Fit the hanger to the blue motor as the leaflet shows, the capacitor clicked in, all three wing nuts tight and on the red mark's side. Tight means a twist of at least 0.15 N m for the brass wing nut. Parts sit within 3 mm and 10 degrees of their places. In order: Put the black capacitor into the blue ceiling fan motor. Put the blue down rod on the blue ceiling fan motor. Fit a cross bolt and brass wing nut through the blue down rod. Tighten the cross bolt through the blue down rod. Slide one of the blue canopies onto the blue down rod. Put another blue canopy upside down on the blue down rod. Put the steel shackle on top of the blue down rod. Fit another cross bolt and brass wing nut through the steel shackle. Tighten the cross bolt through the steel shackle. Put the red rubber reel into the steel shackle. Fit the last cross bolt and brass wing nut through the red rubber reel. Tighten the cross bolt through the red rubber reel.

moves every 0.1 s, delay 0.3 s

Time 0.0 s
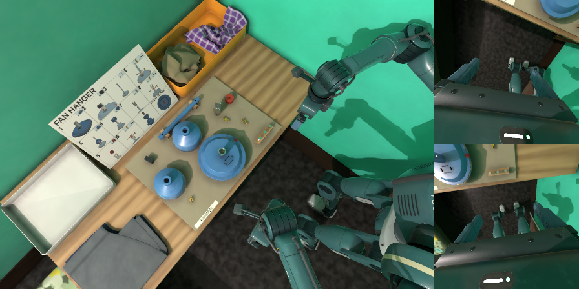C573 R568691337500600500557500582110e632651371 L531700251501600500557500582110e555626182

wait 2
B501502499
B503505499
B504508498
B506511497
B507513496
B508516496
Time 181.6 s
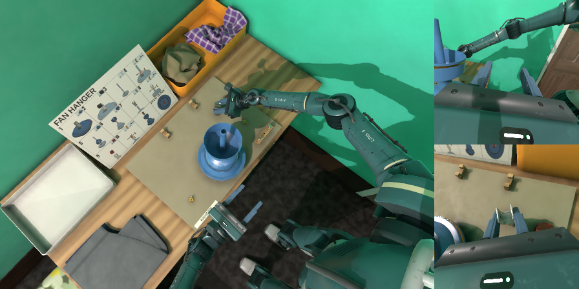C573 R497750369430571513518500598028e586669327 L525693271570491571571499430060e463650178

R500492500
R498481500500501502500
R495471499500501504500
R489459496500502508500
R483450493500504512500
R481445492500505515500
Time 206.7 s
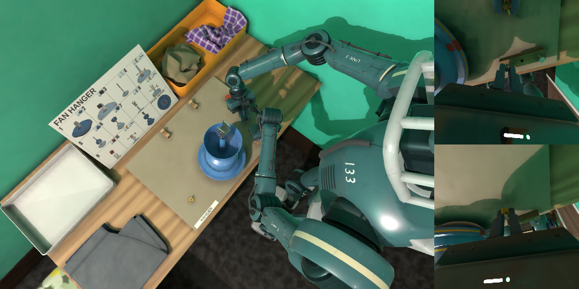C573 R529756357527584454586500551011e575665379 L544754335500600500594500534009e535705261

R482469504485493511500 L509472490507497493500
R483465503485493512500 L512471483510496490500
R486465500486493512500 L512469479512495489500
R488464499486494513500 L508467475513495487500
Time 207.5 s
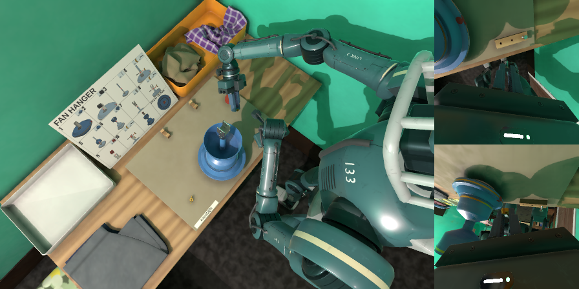C573 R516733360515569429569544557011e573663379 L549732326517597520589477538009e536710247

R495462490488496515500 L485467471511495485500e473492454
R497463488488497515500 L480468471511495484500e478490453
R498463486488497515500e517504510 L476468471511495484500e489491455
R500465483488497516500 L473469473511495484500
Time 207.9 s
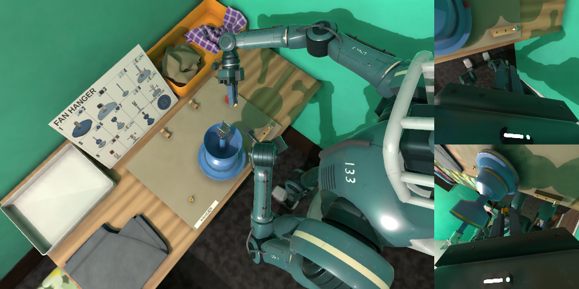C573 R513717357508556418553567551011e576659383 L546718314532586539579453539009e532712231

R501466481488498517500 L469471475511495484500
R502469479488499516500e519513505 L466473477511496484500
R502471476488500516500e519516503 L463474479511496484500
R504475472489500517500e519521500 L460476483511496484500
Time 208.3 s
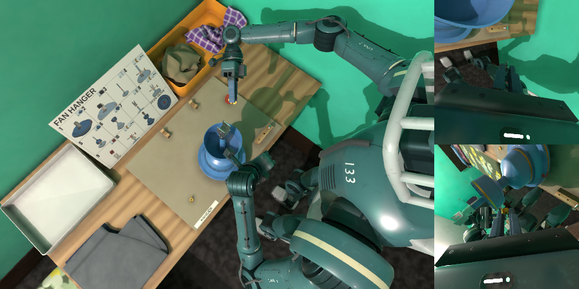C573 R512701351500543410534585540011e583659387 L537704302546570554564431535009e527708213

R505478470489501517500e518523498 L459478487510497484500
R505484469489502517500e517522497 L458480492510498484500
R504489469490502516500 L457482497510498484500
R501494472493502512500 L457485504511498483500
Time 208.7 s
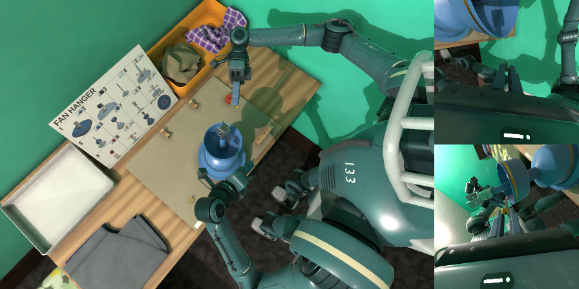C573 R513689341492527404511596526011e591665389 L522694293556549566544414526009e527705204

R496497478496501507500 L459488509511498483500
R493500485 L464492516510499484500
R493500490499500501500 L470495521509499486500
R495500494 L484497521506499490500
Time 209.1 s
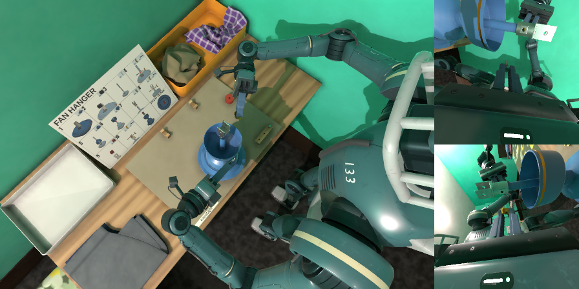C573 R514684328486512402490599514011e597673387 L504686291563525573522403514009e521705209

L496499518503499495500
R500500499 L504499513501499498500
L506500510
L505501505500500500500
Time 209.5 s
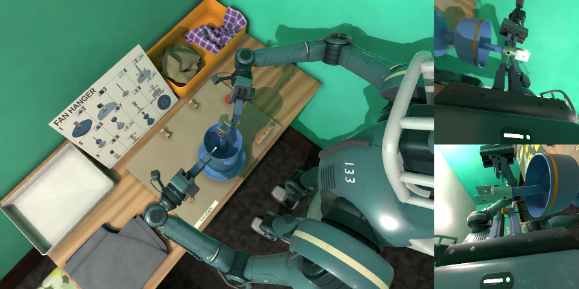C573 R512684323485510402487598512011e594675385 L492684299565502576502400501009e516704219

L502501503
L501500501
hold
hold
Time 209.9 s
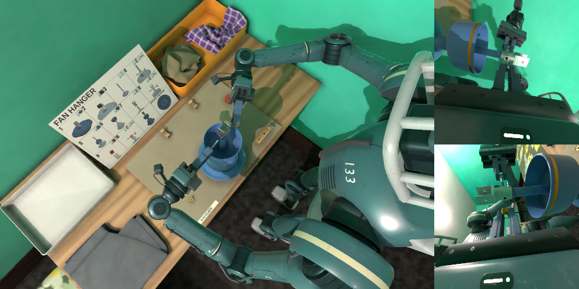C573 R511684323485510402487598512011e594675385 L493684303565500576500400500009e517705222

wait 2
L500500502
L501501505
hold
L502500503
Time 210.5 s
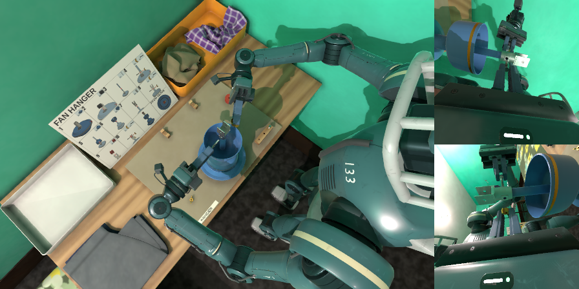C573 R512684323485510402487598512011e594675385 L494684303565500576500400500009e517705222

hold
L501500501500501500500
Le501501504
hold
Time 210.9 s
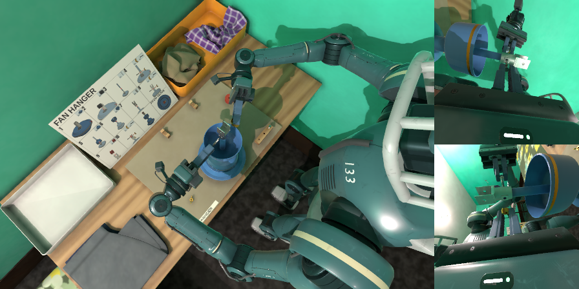C573 R512684323485510402487598512011e594675385 L494684305565500576500400500009e517705223

hold
hold
hold
L501500501
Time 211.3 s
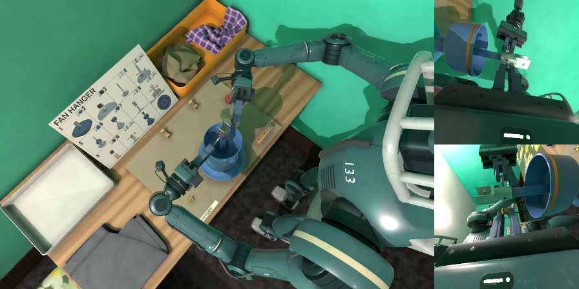C573 R512684323485510402487598512011e594675385 L494684305565500576500400500009e518706224

L502500503501499500500
L502500504
L502500504
L503500504
L503500503
L502500502
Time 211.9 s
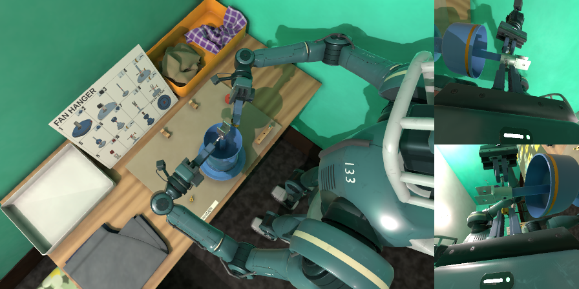C573 R512684323485510402487598512011e594675385 L495684306565500576500400499009e518706224

hold
hold
hold
hold
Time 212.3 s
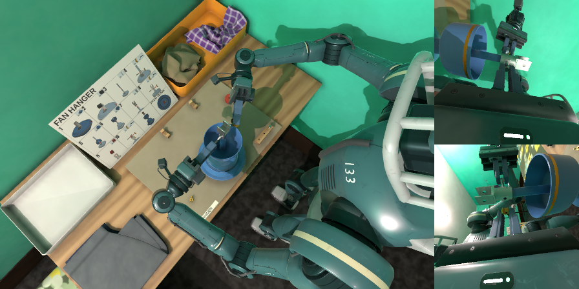C573 R512684323485510402487598512011e594675385 L496684307565500576500400499009e519706225

L503500503
L505500506
L507500507
L506500507
L505500506
L504500505
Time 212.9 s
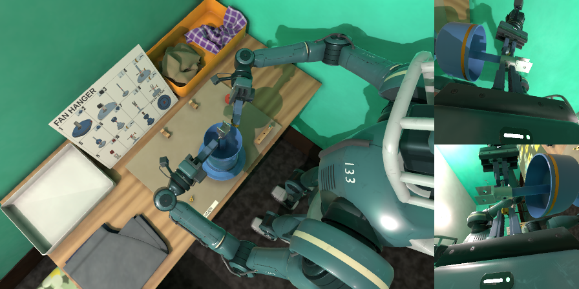C573 R512684323485510402487598512011e594675385 L497684309565499576500400499009e519707226

L503500503
hold
hold
hold
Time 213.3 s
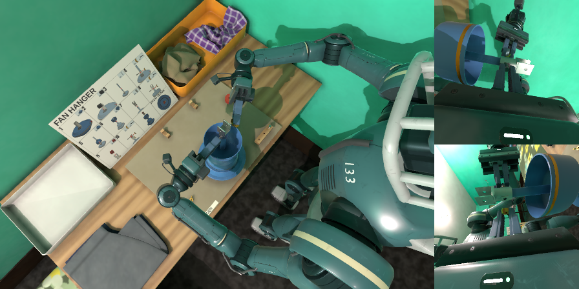C573 R512684323485510402487598512011e594675385 L499684311565500576500400499009e520707227

L500500501
hold
L500500500
hold
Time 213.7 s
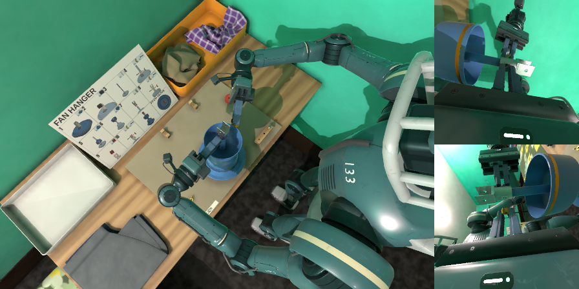C573 R512684323485510402487598512011e594675385 L499684311565499576500400499009e520707227

hold
R495501498 L501500502
R491501497 L503500504
R492501496500499499500
R495501497 L501500501
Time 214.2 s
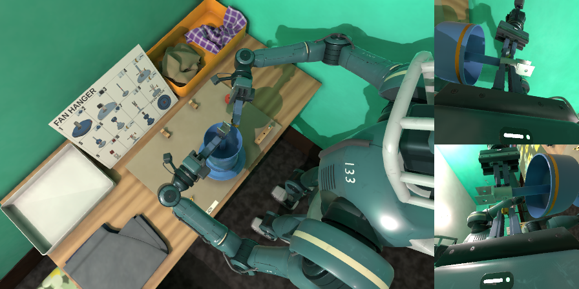C573 R511684323485510402487598512011e594675385 L500684311565499576500400499009e520707227

R497500498
R498500499
hold
hold
